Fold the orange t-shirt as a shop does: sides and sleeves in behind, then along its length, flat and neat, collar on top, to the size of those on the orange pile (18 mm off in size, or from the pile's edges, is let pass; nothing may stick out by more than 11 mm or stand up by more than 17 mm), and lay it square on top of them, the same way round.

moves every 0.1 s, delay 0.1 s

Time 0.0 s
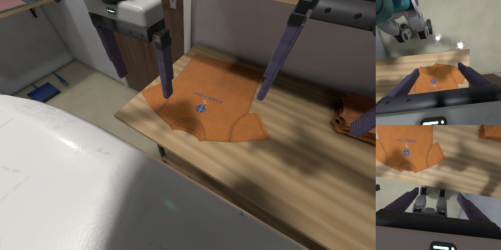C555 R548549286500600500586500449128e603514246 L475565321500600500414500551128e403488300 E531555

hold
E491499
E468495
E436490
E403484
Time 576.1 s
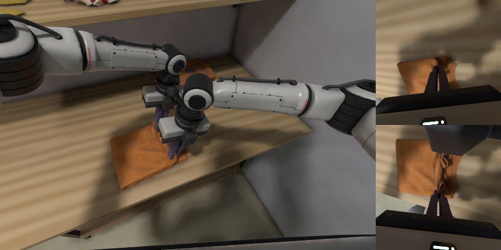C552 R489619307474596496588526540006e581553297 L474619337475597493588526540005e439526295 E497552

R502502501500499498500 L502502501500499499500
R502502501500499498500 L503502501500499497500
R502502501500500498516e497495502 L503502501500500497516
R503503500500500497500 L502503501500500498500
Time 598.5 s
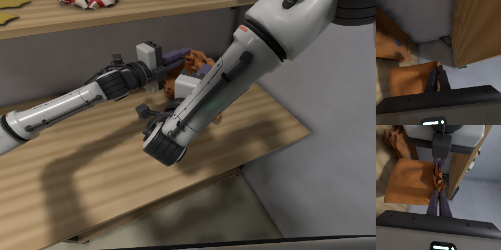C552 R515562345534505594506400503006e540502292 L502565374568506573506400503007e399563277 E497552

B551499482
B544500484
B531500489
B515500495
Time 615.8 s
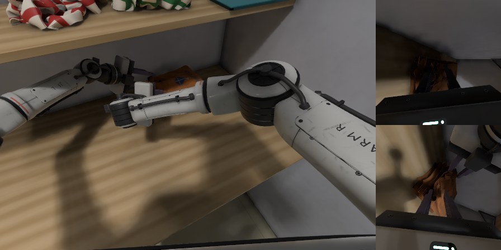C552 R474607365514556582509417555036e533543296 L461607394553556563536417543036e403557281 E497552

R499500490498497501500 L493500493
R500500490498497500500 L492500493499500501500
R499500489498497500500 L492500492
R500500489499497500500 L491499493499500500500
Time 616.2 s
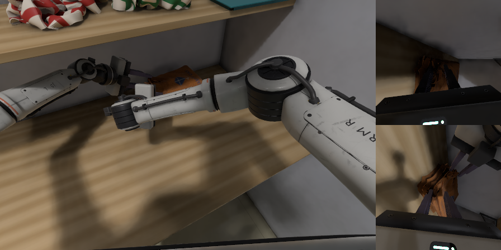C552 R474607360510558581507419558036e537542297 L458607391552559562538419545036e399555279 E497552

R501499489500497500500 L492499493
R501499490500497500500 L493499493
R500499490500497500500e505494502 L493499493
R501500490500498500500 L494499494
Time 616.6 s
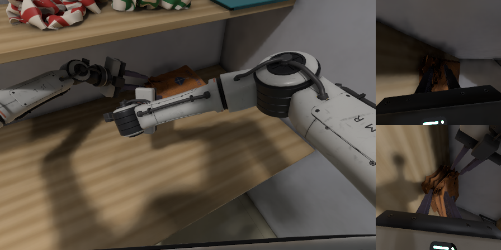C552 R474606356506559581504419558036e540541298 L455606388552559562538419545036e395555277 E497552

R501500491500498500500 L494499495
R501499493500498500500 L495499495
R500499494 L496499496
R500500496 L498499498
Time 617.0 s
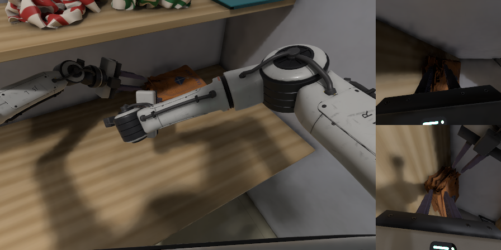C552 R474606352503558581502419558036e542539299 L452606386552559562538419545036e392554274 E497552

L499500499
hold
hold
R501500498500499500500 L500496501501500500484
R502499495501498500500 L500493502502500499476
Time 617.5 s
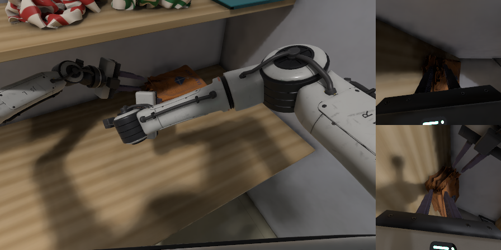C552 R474606351503559581502419559036e542538299 L452605385552559562538419545036e391554274 E497552

R503498494501498500500 L499490503
R504499493501498500500 L500490503502499498480
R504499493502497500500 L500489505503499498500
R504499492502497500504 L501490504503500498500
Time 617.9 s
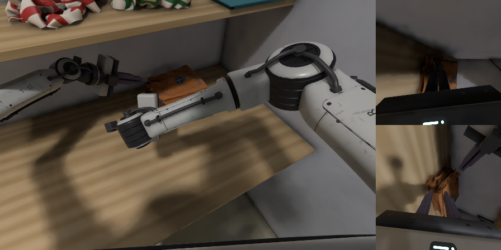C552 R476605349501558582500418558036e544538300 L451601387553556564536417543005e391553273 E497552

R504499492502497500500 L502491504503500498500
R504499492502497500508 L503493504503500498500
R505499492502497500500 L504494504503500498500
R506499492502497500504 L505496505502499498500
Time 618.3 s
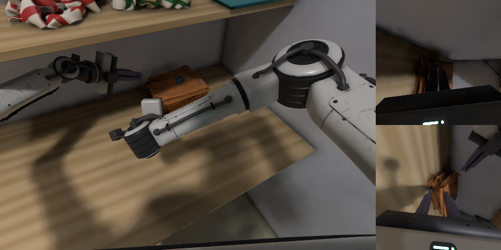C552 R477605345497555584498416555044e547537300 L452598388554552566533415540005e391554273 E497552

R505499492502497500500 L508497506502499498500
R505499493502497500504 L511498507502500498500
R506500493503497500500 L513499508502500498500
R506500493503497500504e505495501 L514499508502500499500
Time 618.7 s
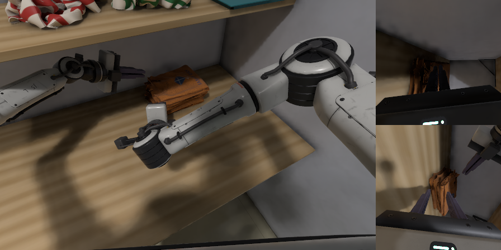C552 R480604342492552585495415552052e551537301 L456596391555548568530412537005e393555275 E497552

R507500494503497500500 L513500508
R508500496503497500504 L512500508500500500500
R509500497502497501500 L512501508
R510500497502496501504 L512502507499500501500
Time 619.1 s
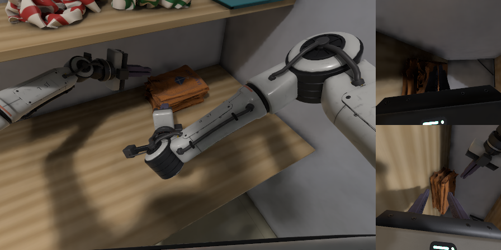C552 R483604339488548587493412547060e553535301 L461596394556546569530411536005e398556278 E497552

R510500497503496500500 L511502506
R510501498503497500504 L510502506499500501500
R510501499502498500500 L508503505498500502500
R510501499502497500504 L507503504497500502500
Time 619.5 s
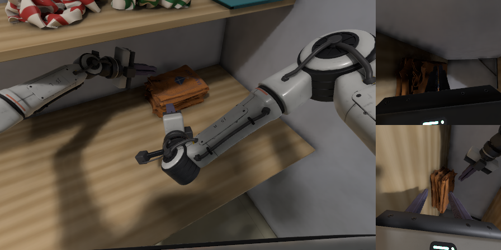C552 R487604338483544588491410544068e559535302 L466597397556548568531412537005e403556282 E497552

R510501499502497501500 L505504503497499502500
R509501500502498501504 L505505503498499502500
R508501500502498500500 L504504503498500502500
R508502501502498500504 L503504502498500502500
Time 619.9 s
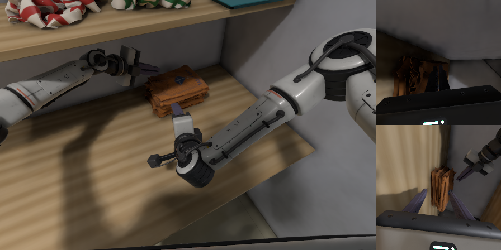C552 R491604338479542588491409540076e563535302 L469599399554552566533415540005e406554284 E497552

R507501501501498500500 L503504502498500502500
R506501501501498500500 L502504502498500502500
hold
R501501500
